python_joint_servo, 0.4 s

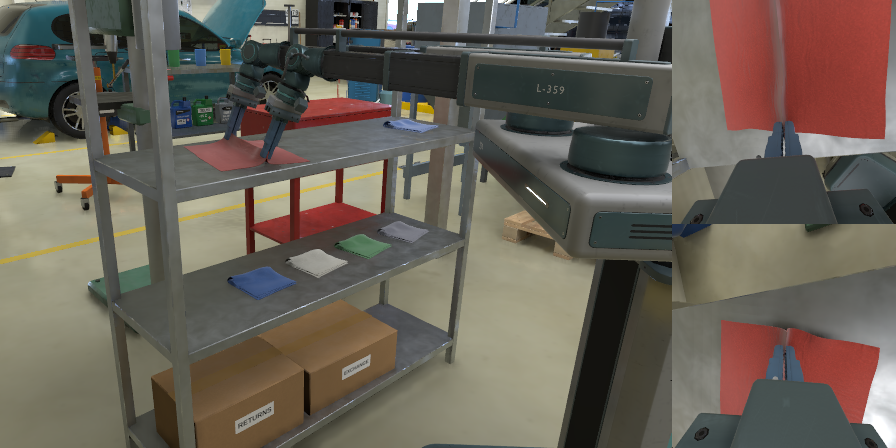R joints 33 185 185 14 -76 23, 774 -581 977, 34 6 -94, -80 -51 -32, 2. L joints -47 161 172 -17 -76 -8, 638 -364 980, 37 2 -93, -78 -53 -33, 2. Torso joints 713. Camera 447 947 1280, 1 -94 -34, -100 -2 3
right.servo_j([0.584, 0.185, 0.185, 0.249, -1.321, 0.402])
right.gripper.move(0.002)
left.servo_j([-0.824, 0.161, 0.172, -0.303, -1.332, -0.144])
left.gripper.move(0.002)
torso.move(0.713)

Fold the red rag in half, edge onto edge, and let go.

right.servo_j([0.701, 0.184, 0.184, 0.755, -1.363, 0.274])
right.gripper.move(0.000)
left.servo_j([-0.930, 0.168, 0.179, -0.773, -1.435, -0.082])
left.gripper.move(0.000)
